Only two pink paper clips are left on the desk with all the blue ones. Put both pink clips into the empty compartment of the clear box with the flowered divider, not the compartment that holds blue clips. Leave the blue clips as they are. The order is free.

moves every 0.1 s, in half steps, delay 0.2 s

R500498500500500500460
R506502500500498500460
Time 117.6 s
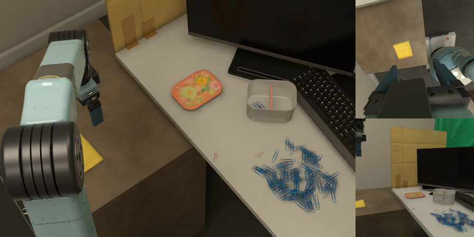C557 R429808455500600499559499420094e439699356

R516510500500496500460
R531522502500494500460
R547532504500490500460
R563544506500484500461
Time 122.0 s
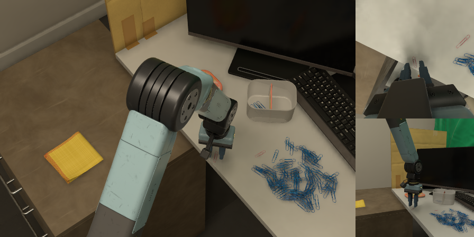C557 R512881463500600500598500479025e483729408

R498508499
R500508500
R500506500
R500506500
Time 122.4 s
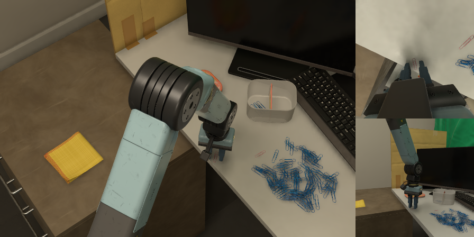C557 R512884463500600500598500479025e484731410

R498508499
R498508499
R498496499
hold
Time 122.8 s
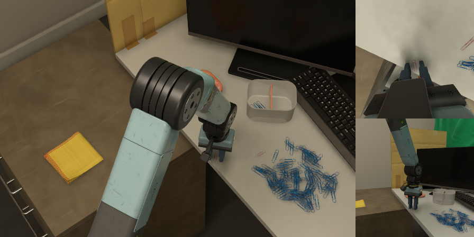C557 R512885463500600500598499479025e484732411

hold
R500498500
hold
hold
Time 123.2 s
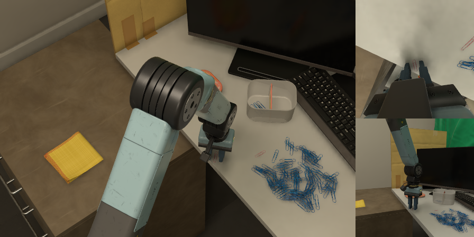C557 R512885463500600500598500479025e484732411

R500496500500500500476
hold
hold
hold
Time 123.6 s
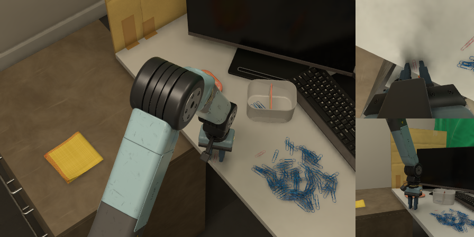C557 R512885463500600499598500479024e484732411

hold
hold
hold
hold
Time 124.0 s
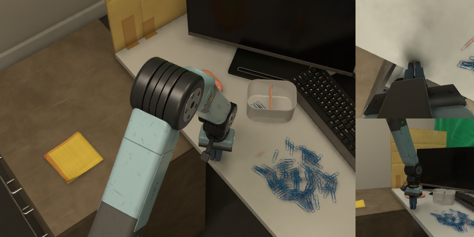C557 R512885463500600499598500479007e484732411

R499482498
R499466498500504500500
R505448503500516500500
R512436511500528500500
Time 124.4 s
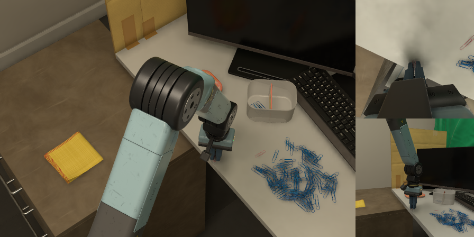C557 R512883463500600499598500479007e484731410

R522432520500534500500
R533438525500538500500
R539448531500538500500
R544456536500538500500
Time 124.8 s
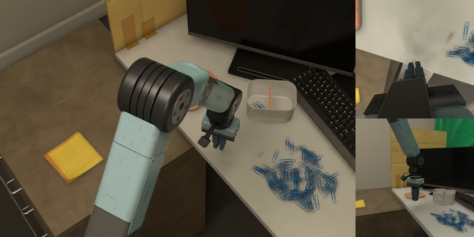C557 R516870466500600500591500459007e480726406

R548466539500538500500
R552472538501538498500
R551478540501538498500
R553484543500538500500
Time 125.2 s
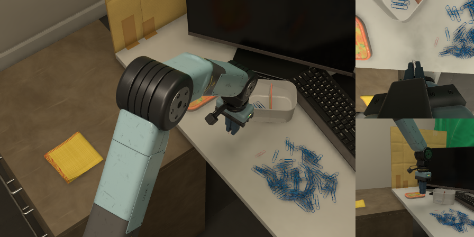C557 R525862474500600499576500435007e479726407

R552488545500538500500
R552490547500538500500
R553490543500538500500
R557488542501538498500
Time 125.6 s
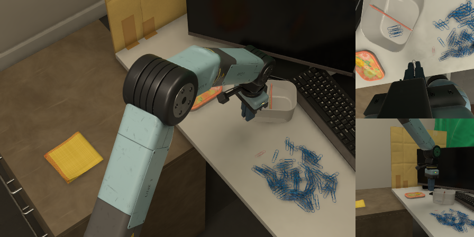C557 R537860483500600499554499416007e481732414

R557486542501538498500
R554488545500538500500
R554492545502538501500
R553494543502538499500
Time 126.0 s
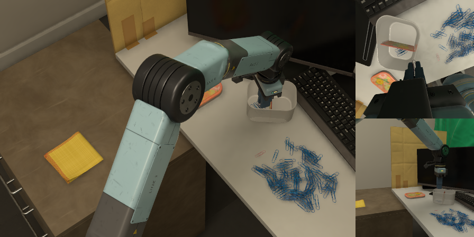C557 R547858492500600499531499405007e485741421

R551498540501536498500
R546502539500532500500
R532508527500524500500
R519508515501514498500
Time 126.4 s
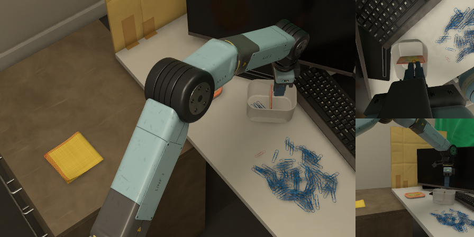C557 R560858503499600499501499400007e490752428

R507504506501506498500
hold
hold
hold
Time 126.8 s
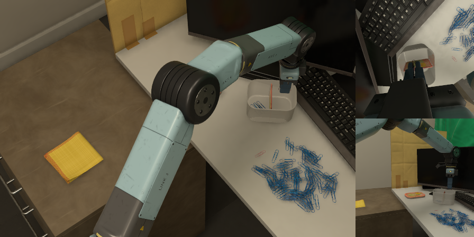C557 R564860506500600499491499400007e493759431

R496506499
R496516501
R493532502500502500500
R493542502
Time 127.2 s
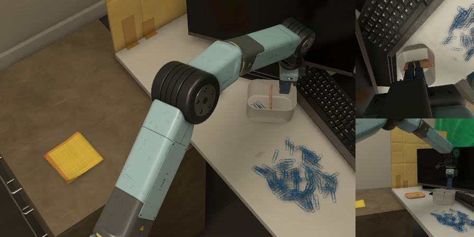C557 R564860506500600499491499400007e492759432

R495556503
R498562501
R498560499
R498548499
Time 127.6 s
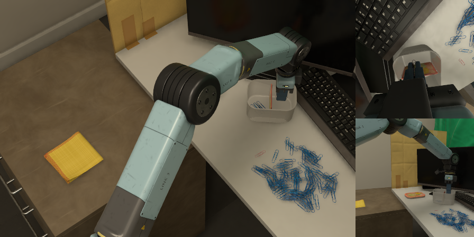C557 R563872507500600499491499400007e493764434

R498536499
R498522499
R498508499
hold
